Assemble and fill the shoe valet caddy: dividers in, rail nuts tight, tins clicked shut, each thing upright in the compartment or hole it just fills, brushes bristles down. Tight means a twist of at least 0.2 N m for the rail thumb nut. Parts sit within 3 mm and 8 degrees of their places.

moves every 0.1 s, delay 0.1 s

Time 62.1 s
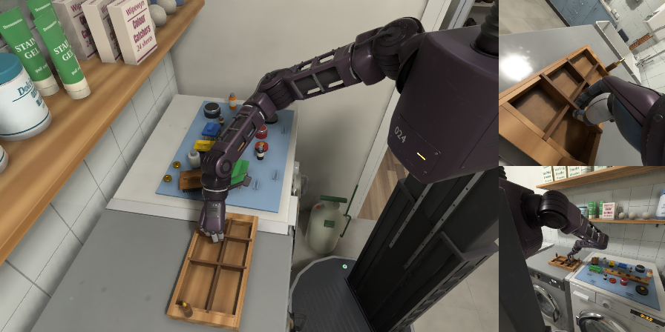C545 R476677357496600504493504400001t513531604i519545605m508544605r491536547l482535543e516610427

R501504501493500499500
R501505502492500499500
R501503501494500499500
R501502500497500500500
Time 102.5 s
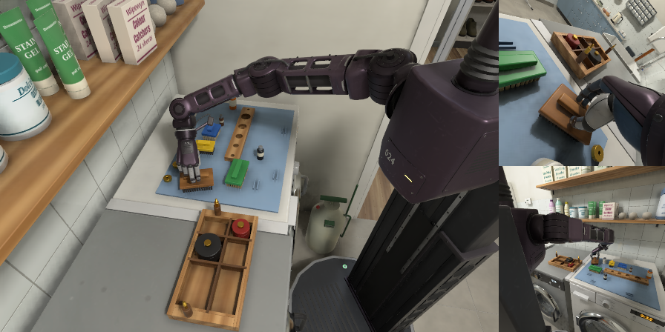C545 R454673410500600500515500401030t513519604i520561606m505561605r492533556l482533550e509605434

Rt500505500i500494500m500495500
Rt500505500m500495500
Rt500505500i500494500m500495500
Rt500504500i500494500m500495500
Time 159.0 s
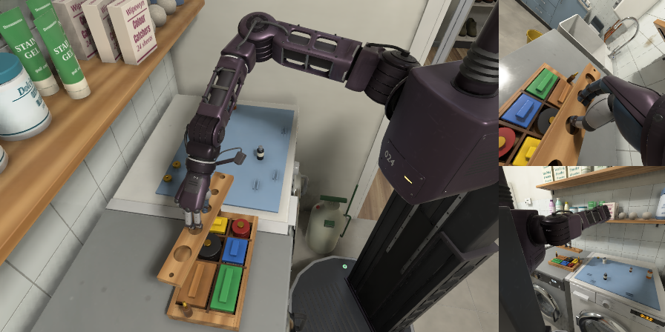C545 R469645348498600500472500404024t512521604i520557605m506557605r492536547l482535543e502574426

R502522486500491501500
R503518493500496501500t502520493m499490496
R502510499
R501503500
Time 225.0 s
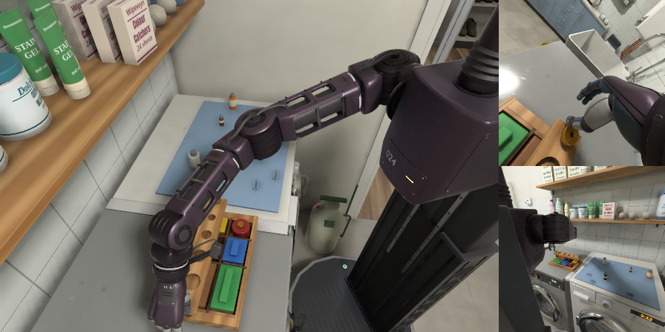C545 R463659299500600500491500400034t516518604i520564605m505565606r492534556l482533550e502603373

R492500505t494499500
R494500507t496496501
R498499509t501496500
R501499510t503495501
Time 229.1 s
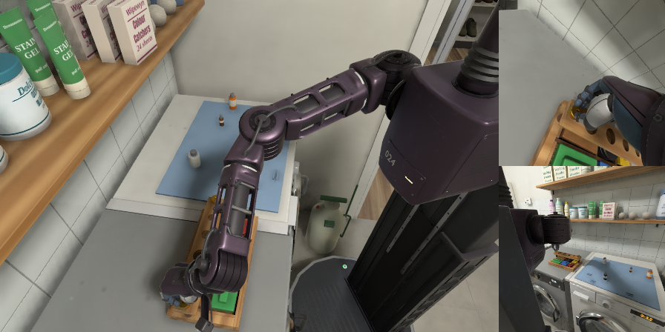C545 R463659308499600500404499529010t508530602i520549604m506554605r491536547l482535543e504595364

Rt507516494i498492497m498488495
Rt506514494i499493497
Rt506507498i499499499m499494497r500500501l500500501
Rt505494501i500509501m500504499r500499503l500499503
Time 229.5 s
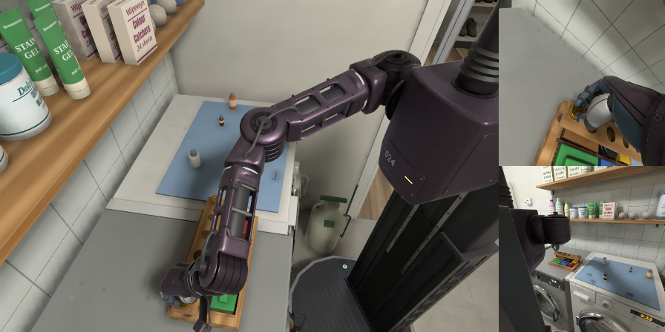C545 R463659307499600500405499531010t508530602i520549604m505554605r491536547l482535543e504595363

Rt505485502i500514501m500510500r500498505l501498506
Rt505483502i501515501m500511500l500499504
Rt503481502i500511500
Rt501493500i500503500m500503500r500500502l500500501
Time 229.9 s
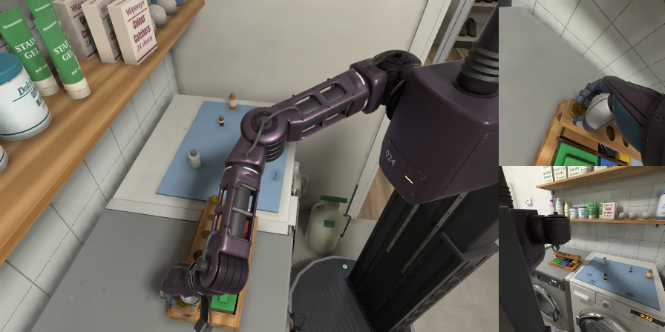C545 R464659308500600500405500531030t512519604i520562605m505562605r492534551l482533547e504595363

Rt500499500l500500501
Rt499502500r500500502
Rm500499500r500500502l501500501
R501499500
Rr500500502
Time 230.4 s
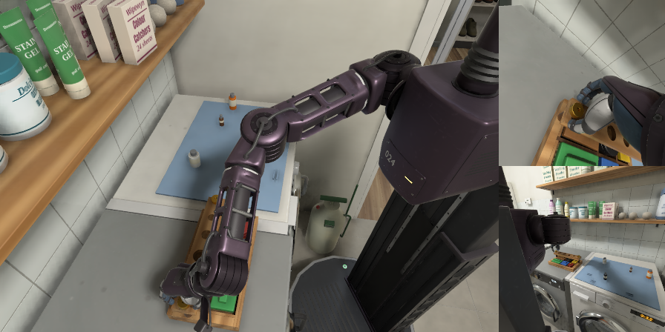C545 R464659308500600500405500531039t513513604i520565605m505565605r492534554l482534549e504596363

Rr500500501l500499501
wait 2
R500502500500493500500t500501500
R500503501500483500500t501508499i499496499m500497499r500500499l500500499
R500502501500469500500t500503500i500497500m500498500r500499500l501500500e488501528
R501500500500458500500t501510499i499495500m500495500r500500499l501500499
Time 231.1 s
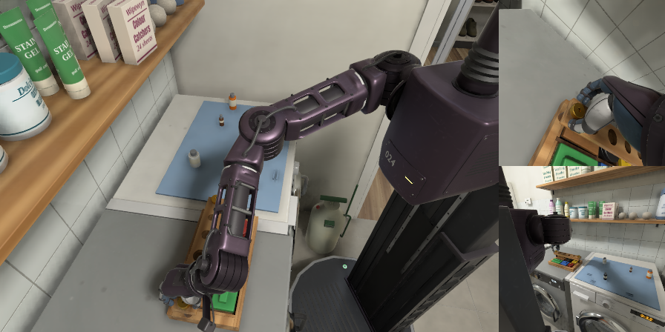C545 R463660308500600500402500520036t513515604i520564605m505564605r492534555l482533550e503595366

R502500500500452500500t500499501i500501501m500501501r500500501l500500501
R501500500500451500500i500501500m500500501e491494535
R501500500499451500500m500501500
R501500500499455500500
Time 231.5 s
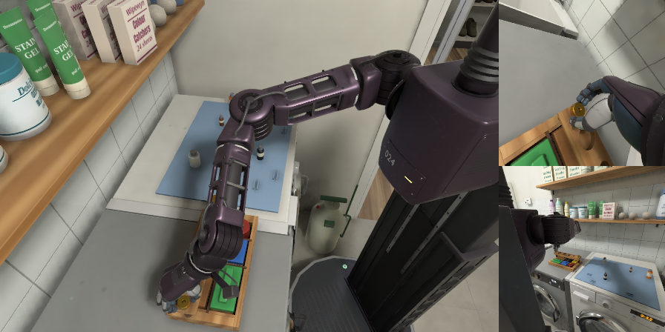C545 R463660308500600501409500458031t513519605i520562605m505562605r492534556l482533550e498594380

R501500500499471500500
hold
hold
R501499499500500500500
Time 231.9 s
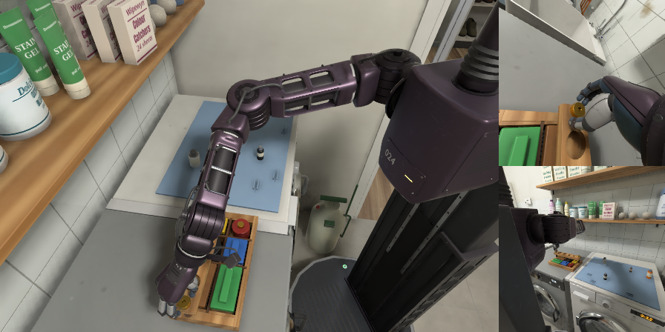C545 R463661308499600500436500424032t513517605i520562605m505562605r492534556l482533550e497594386

hold
hold
hold
R501499500500501500500t500506499i500489500m500489500
R501499500500502500500
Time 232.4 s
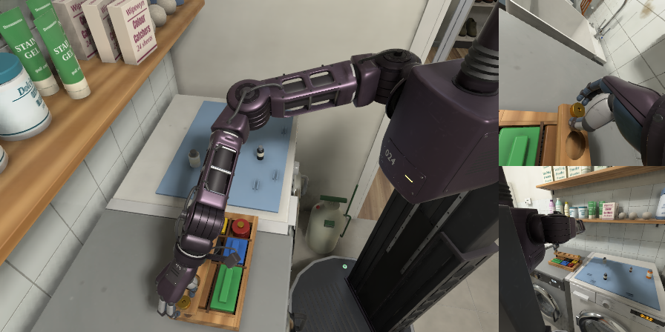C545 R463660308500600500435500424032t513517605i520562605m505561605r492534556l482533550e497594386

R501498500500502500500t500506500i500493500m500495500
R502499500500503500500t500501501i500501500m500500499
R502499500500504500500t500509498i499495499m500494498r500500499l501500499e500497499
R501499500500508500500t502520493i498488496m499488495r500500497l501500498e500497496
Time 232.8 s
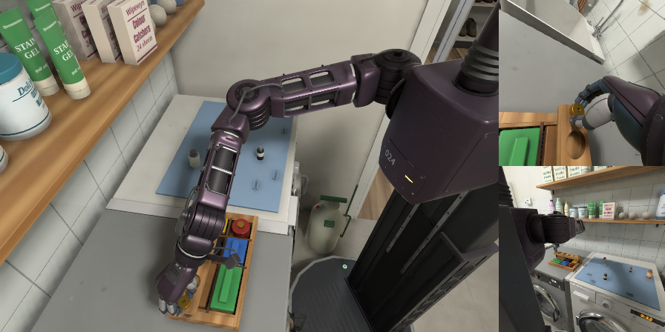C545 R463660308500600500433500426022t513522605i520556606m505556605r492534556l482533550e497593386

R501500500500519500500t503527488i498483494m499484493
R501500500501530500500t503526489l501500498
R501500500501540500500t504527489i497483494m500485494r500500498l501500498
R501500499500543501500t506523491i496485495m500486494r500500498e507505473
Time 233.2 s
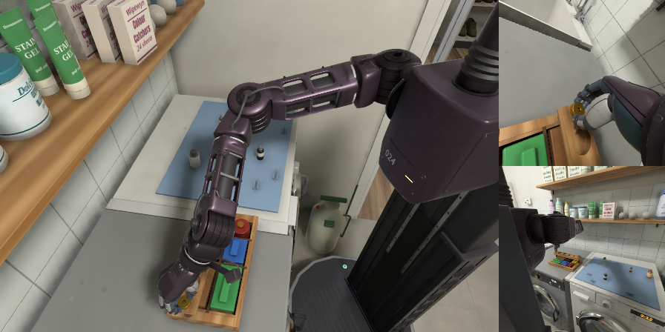C545 R463660308500600500417500445017t510524604i521554605m505553605r492534553l483533548e498594383

R501500500500530501500t508520493i497488496m500488496r500500498l500500498
Rt512523492i497488496m499487495r500500498l500500498
Rt514525490i497488495m498485493r500500498
Rt515526490r500500498l500500498
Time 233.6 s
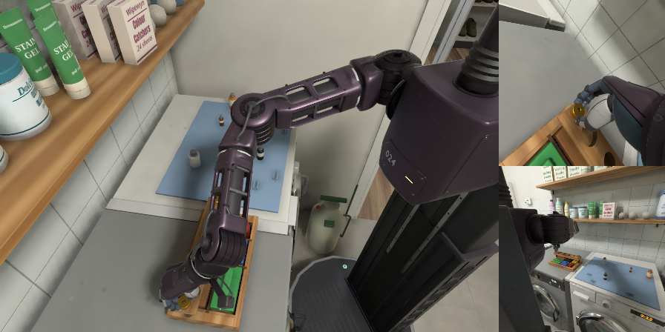C545 R463660308499600500402499483015t505525603i521551605m506553605r492533551l483533546e499595376

Rt516525490r500501498l500501498
Rm499486494
Rt517525490r500501499
R502499500
R502499500500502500500t517528487i497485494m500485493r500501499l500501499
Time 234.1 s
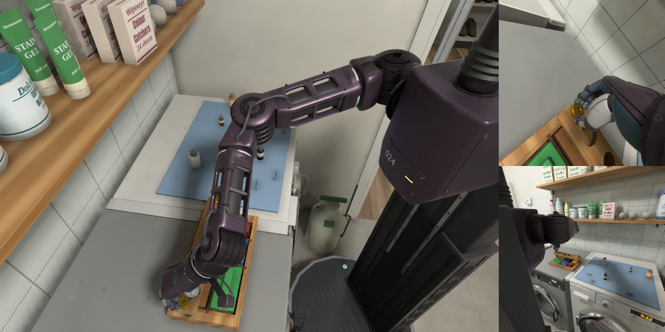C545 R463660308499600500402499482015t507525603i521552605m504552605r492534548l482534544e499595376

R502500499500508500500t516531486i496482493m500485493
R502500498500516500500t515531485i496481492
R502500498500525499500t516531485i496480492m501488494r499501499l500501500e508501478
R502500498500529500500t517531484i496479491m502490494
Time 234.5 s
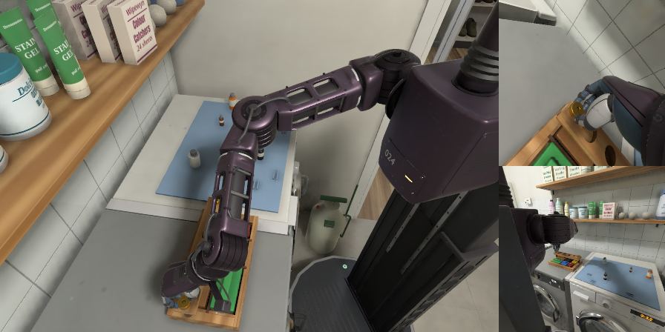C545 R463661309499600500400499497013t507526603i521554605m502548604r492535548l482535543e500596374

R502500497500521500500
R502500494500509500500
Rt517529485m500497499
Rt512524488i502481493m500495499
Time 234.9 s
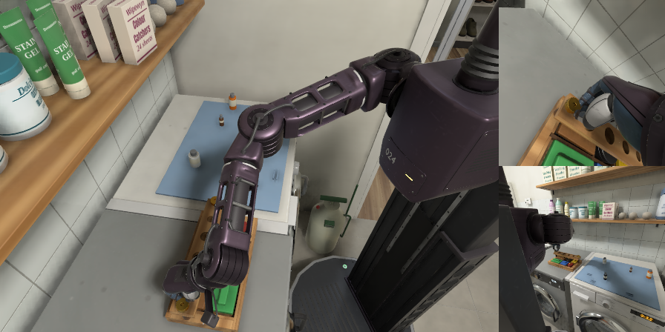C545 R464661310500600501402500521000t513533602i515551605m504540599r491536547l482535543e503597367

Rt510522489
Rt509522489i500479492m500494498
Rt507520490i498480492
Rt506514494i496482493m500500501
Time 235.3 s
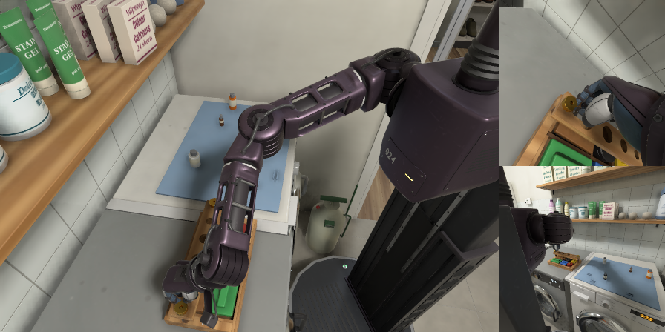C545 R463661310500600501402499521000t517540600i522547605m505535599r491536547l482535543e503597367

Rt497502500i497491497m500503503
Rt498500501i500493498m500506504
R504498495499498500500t498488504i500503500m501514505r500500501l500500502
R503498495500497500500t498475506i501513501m501520505r500498506l501497504
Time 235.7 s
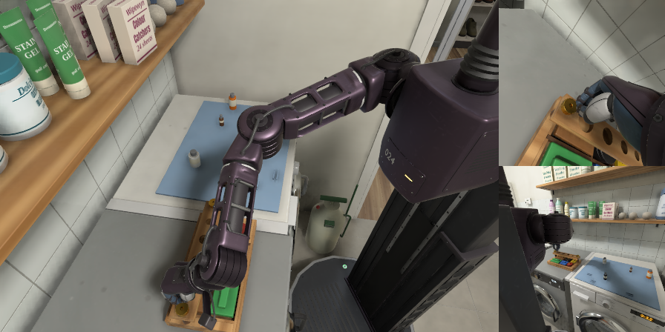C545 R463661309500600501402500521000t515543599i519547605m504537601r491536547l482535543e503597366

R503498495500497500500t498471505i501517500m501522504r500499505l501498506
R503499493500494500500t499470504i500516500m500519502
R504501487500489500500t501469503i500508500r500500502l500500503
R500501488500479500500t501488500e498504509
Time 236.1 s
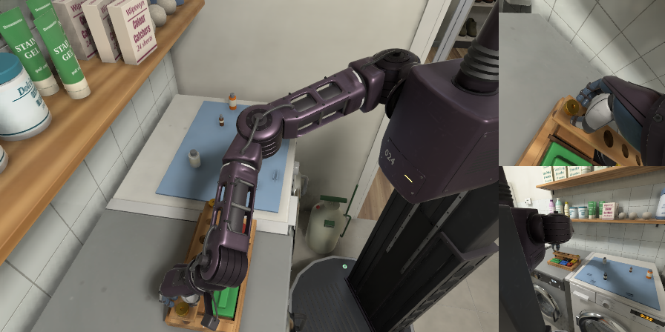C545 R463660307500600501401500515035t512515604i520564605m505562605r491535552l482533549e503596367

R500501494500465499500t500501500r500500502e491505526
R500499500499455500500
R500498502499451500500t500505501
R500498500499461500500t500503500
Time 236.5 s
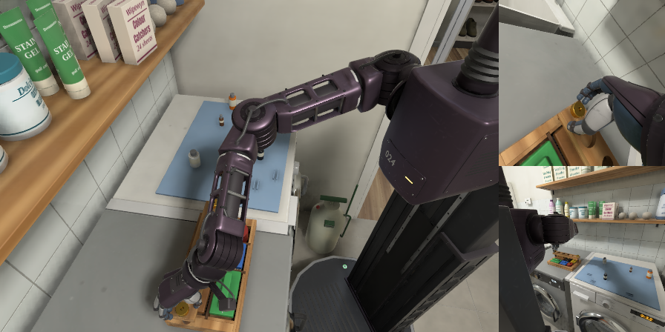C545 R463661305500600500406500465041t512512604i520565606m505565605r491535554l482533550e500598375

R501498499499480501500r500499501
R501499499
R501499499500499500500
R501500500
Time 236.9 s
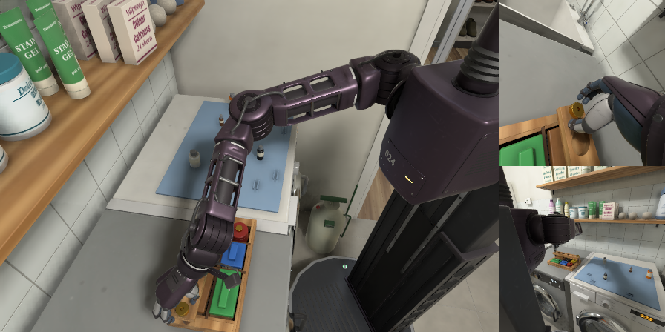C545 R462660305499600500419499441039t513514604i520565606m505565605r491534555l482533550e498597381

hold
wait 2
R502500499t500506500i500493500m500494500
R503500499500501500500t500512500i500487500m500488500
Ri500486500m500487500
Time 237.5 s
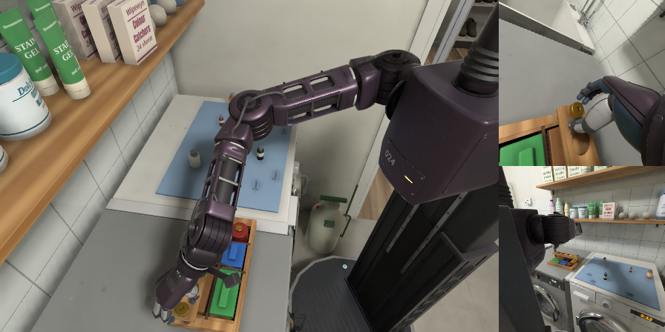C545 R462660305499600500419499441039t513514604i520565606m505565606r491534555l482533550e498597381

R502500499500501500500t500510500i500493500m500494500
R501500500500501500500t500499500i499496499m500499499
R502500500500503500500t501513496i498490497m500493497r500500499l500500499
R502500499500508500500t503526489i497484494m500487494r500500497l500500498
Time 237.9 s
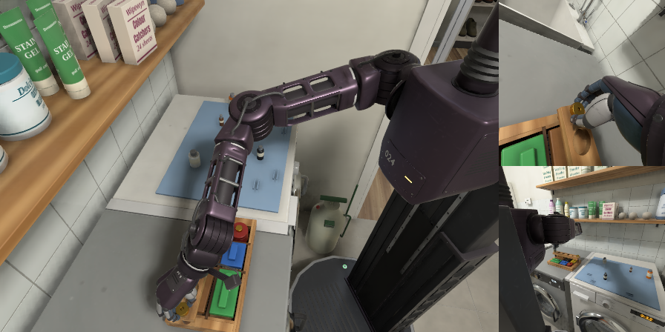C545 R463660305500600500418500442020t512523605i521555607m505555606r491534555l482533550e498597381

R502500498500513500500t505534483i496479491m499483491l501500498
R502500498500516500500l501501498e503500489
R502499497501517500500t507534483i497478491m499482491r500500498l501501498
R502499498501517500500t510534483m500482492r500500498
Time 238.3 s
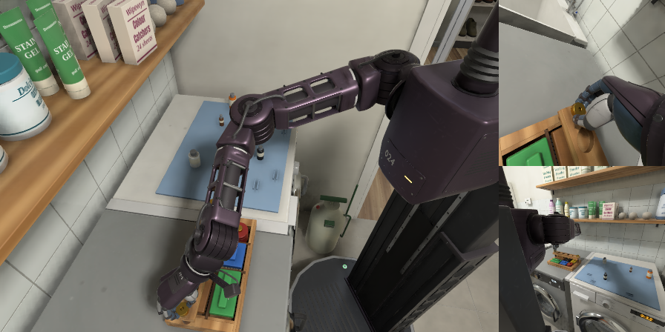C545 R463661305500600500412500453016t509525604i518554606m505554605r491534553l482533548e499598378

R502499499500515500500r500500498l500500498
R502499500500510501500
Rt516534483r500500498l500500498
Ri502480493m502483492r500501498
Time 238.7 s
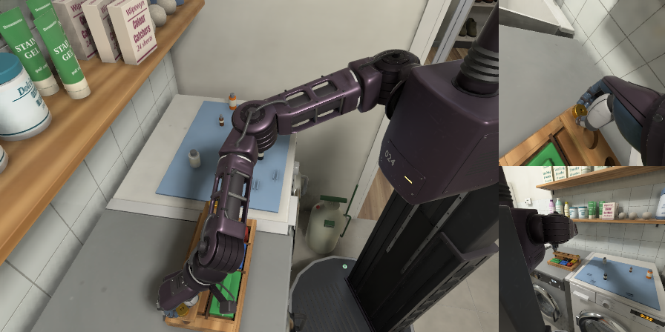C545 R463661304500600500403500474016t503525603i515553605m502554605r492534550l482534545e501598374

Rt517533484i502481493r500501498l500501498
hold
Rt516530486i499483493m502484493r500501499
Rt516529487m502485493r500501499
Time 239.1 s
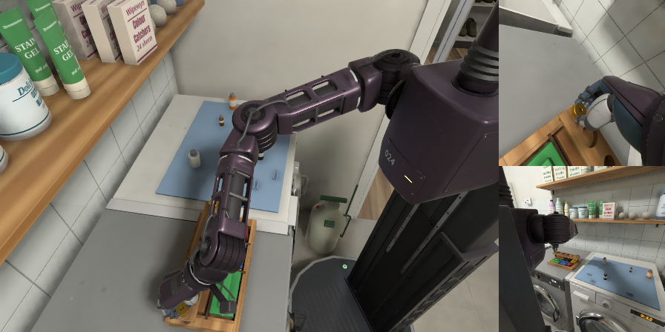C545 R463661304499600500403499475015t505525603i519552606m502554605r492534548l482535543e501598374

Rt516528488i498484494m502486494
R503499498500502499500t515526489i497485494r500501499
R503499497500508499500t515525489
R503499496500514500500t515524490i496486495m499486494
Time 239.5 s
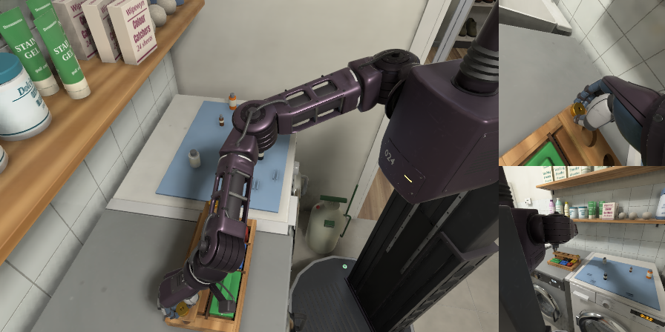C545 R463661305500600500403500478016t507525604i521552606m505554605r492536547l482535543e501598374

R503499495500517500500m499487494
R503499495500518500500t517525490
R503499495500518500500
R503500496500518500500t515526489i498487495m499484493e509500480
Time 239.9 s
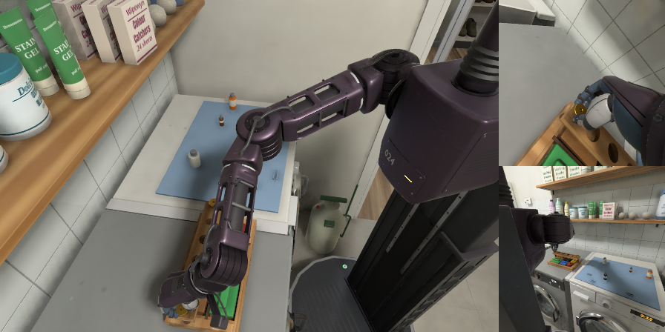C545 R463661303500600500400500501016t513525604i519551605m505556606r492536547l482535543e503600368

R503499498500512500500t503523489i498485494m499480491
Rt493511495m499486494
Ri499488495m500487494
R504499500t493509496i499489496m500490496
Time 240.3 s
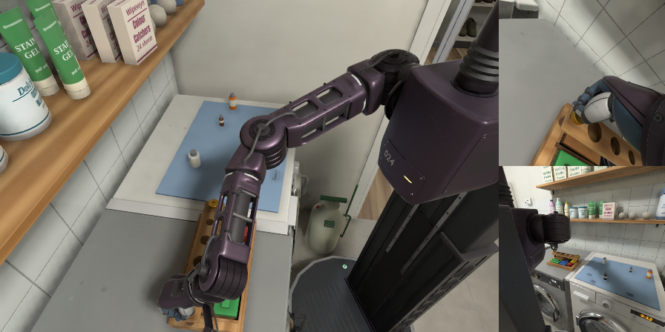C545 R463661302500600500401500514000t523542598i518545604m504548603r492536547l482535543e505600363

Rt492487506i501504501m501503502r500498509l501498507
hold
Rt492487505r500499507
Rt490485505r500500502
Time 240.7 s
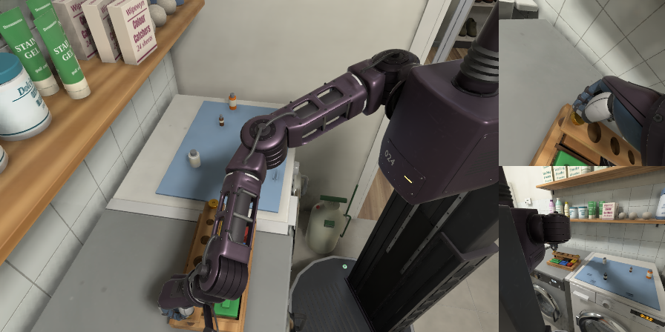C545 R463660302500600500401500514000t521541600i520550605m505550605r492534555l482533549e505599363

R504500500t489483505
R502499498t487481505
R501496497t485479505
R501491497t485478504
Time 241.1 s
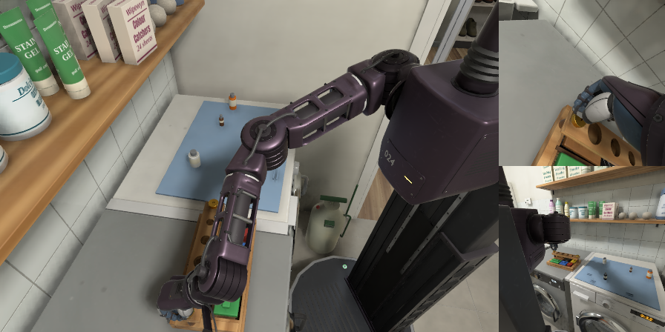C545 R462660301500600500401500515000t517537602i520550605m505550605r492534556l482533550e506599362

R502484500t486480502
R503478510t487483501
R503477522t495493500e485480526
R500485537500499500500t506508499e481473538
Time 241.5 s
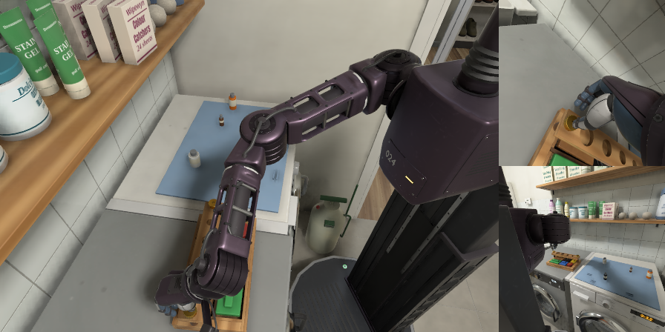C545 R463653303499600500401499514021t504517606i520550605m505550605r492534556l483533550e504597363

R500496550t509512499e481470545
R502502557e485468548
R504503559
R506502557t501502500
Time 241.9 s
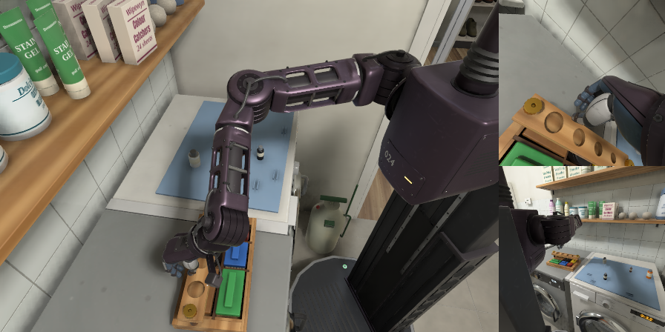C545 R463652324499600500401499513010t512527605i520550605m505550605r492534556l483533550e497585381

R506504555
R504503556
R503503558e505478547
R503501558e508477545
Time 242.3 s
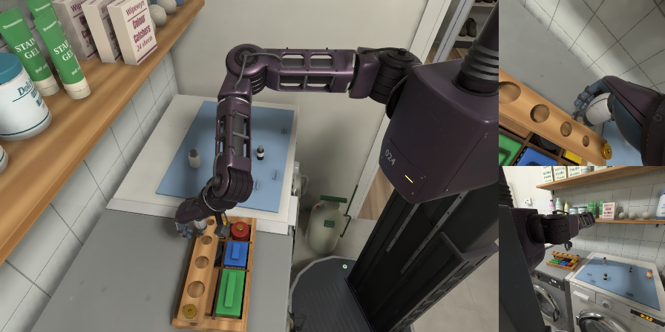C545 R465653347499600500401499513009t512529605i520550605m505550605r492534556l483533550e496582403

R502500557e512491551
R503501558501499499500
R504504559
R504503556
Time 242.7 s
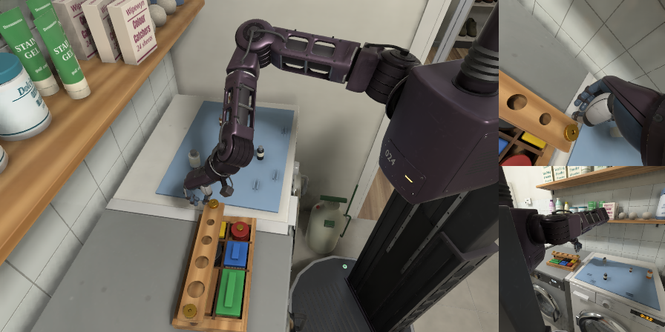C545 R466654368500600500401500513009t512529605i520550605m505550605r492534556l483533550e501577424

R503502555500500500500e530509553
R502501554e535515552
R502502557e539514548
R502502558
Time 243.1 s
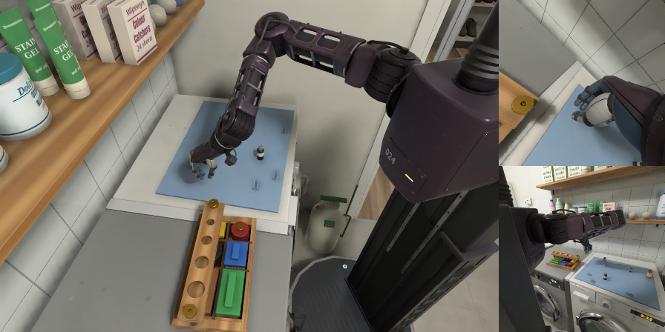C545 R467655395500600500401500512009t512529605i520550605m505550605r492534556l483533550e513581445

R503500556
R504500557
R503500556
R502501556
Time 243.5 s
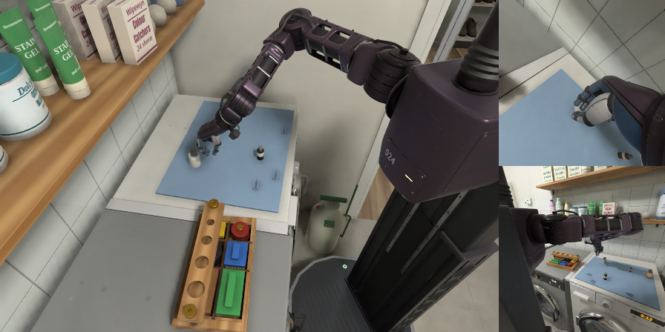C545 R468656416500600500401500512009t512529605i520550605m505550605r492534556l483533550e530584461

R501503555
R501504555501499500500
R502505556
R503504556
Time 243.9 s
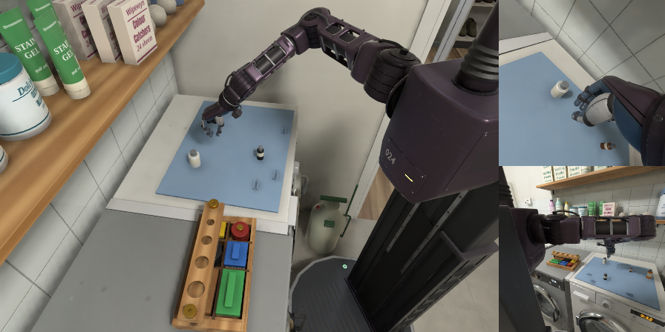C545 R469657442500600500401500511009t512529605i520550605m505550605r492534556l483533550e544586468

R503502556500500501500
R502501555
R501501555
R499503553
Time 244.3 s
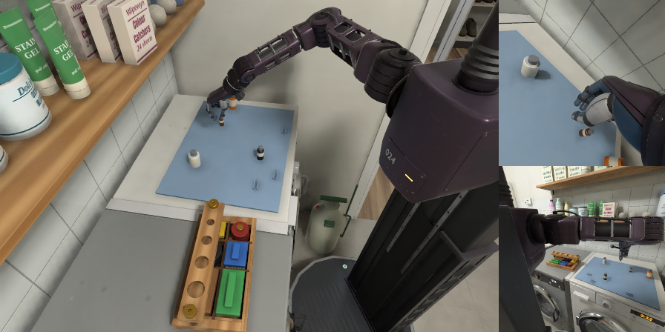C545 R470658466500600500401500511009t512529605i520550605m505550605r492534556l483533550e553587471

R497506548
R498512533
R500516517
R501513505
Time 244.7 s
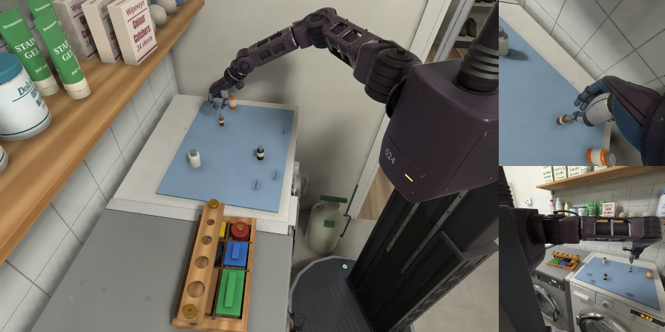C545 R469662483499600500401500511009t512529605i520550605m505550605r492534556l483533550e550587470

R502508500
hold
hold
hold
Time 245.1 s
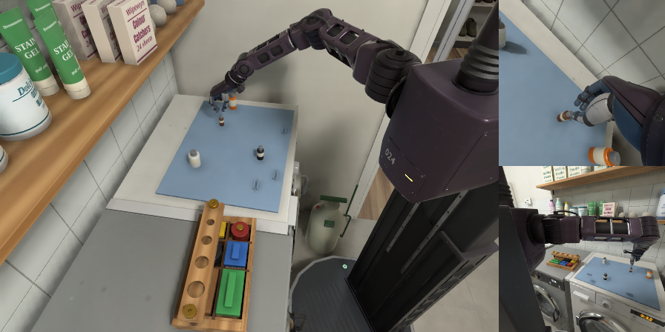C545 R469665485500600500401499511009t512529605i520550605m505550605r492534556l483533550e548587469

hold
hold
R500499496
hold
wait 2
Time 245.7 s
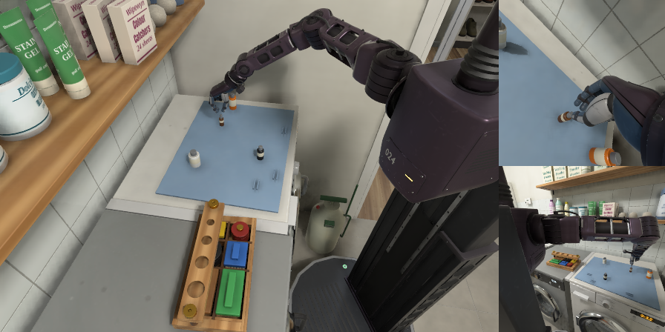C545 R469665484499600500401499511009t512529605i520550605m505550605r492534556l483533550e548587469

R501503498t500488500i500511500m500512500
R502507499i500512500
R501510498500499500500m500509500
R500511498
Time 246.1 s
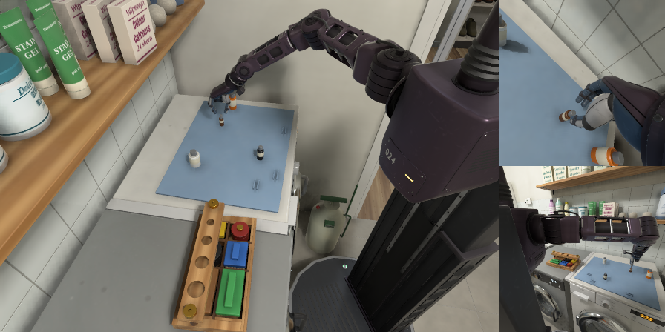C545 R470667484500600500401500511025t512521605i520558605m505559605r492534556l483533550e547587469

R501512498i500501500
R501513499
R502513498
R502512498
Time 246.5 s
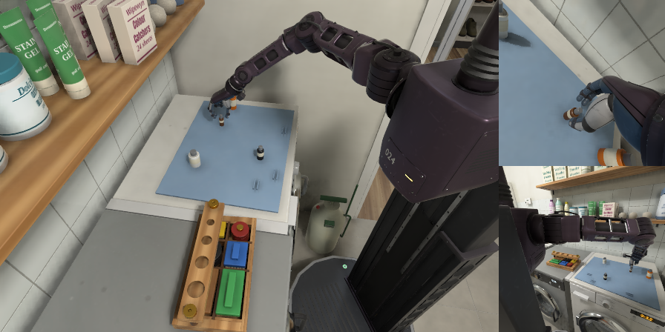C545 R470673484500600500401500510032t512517605i520562605m505561605r492534556l483533550e543589467

R501508498
R501505499
hold
hold
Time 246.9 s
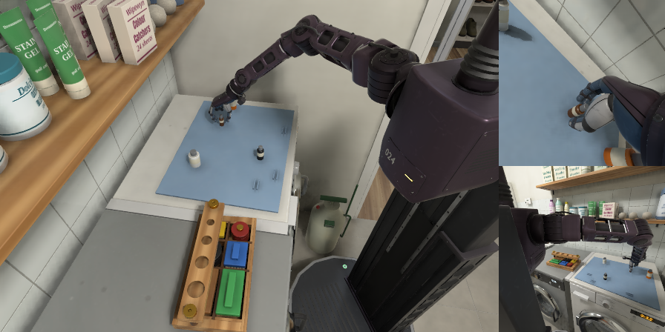C545 R470677484500600500401500510032t512517605i520562605m505561605r492534556l483533550e541590466

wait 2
R501499498t501507500i498494500m498494500
Rt502512500i498493501m498491501
Ri499493501m499491500
Rt501506500i499493500m500493500
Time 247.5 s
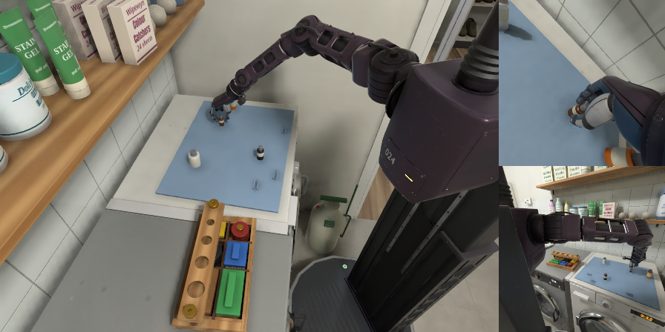C545 R470677484499600500401499510019t513525605i518556606m503555606r492534556l483533550e541591466

Rm500496499
Rt500503500i500495499m500495499
Rt499505499i500493498m500495498
Rt499507497i500492497m500494497
